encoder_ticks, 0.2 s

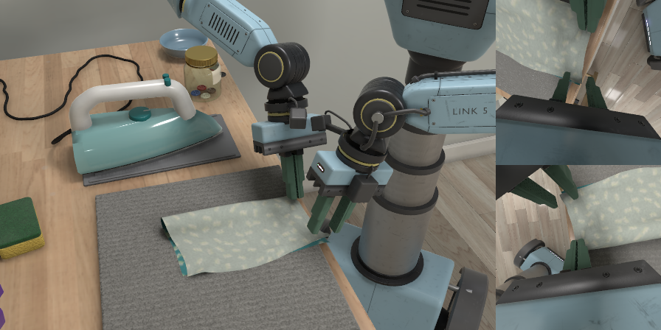R joints 84 47 -107 120 -124 52 35, 424 -123 30, 34 31 -89, 75 -66 5, 2. L joints 84 11 -102 88 71 -63 -47, 474 -48 33, 24 -20 -95, -73 61 -31, 31. Torso joints 312. Camera 1041 114 618, -69 -36 -63, -47 88 0
3003,2584,828,3418,641,2639,2449,2,3003,2171,890,3054,2861,1326,1519,31,312

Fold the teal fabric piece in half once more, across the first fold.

3003,2583,827,3417,642,2638,2448,3,2999,2173,886,3061,2854,1329,1525,28,312
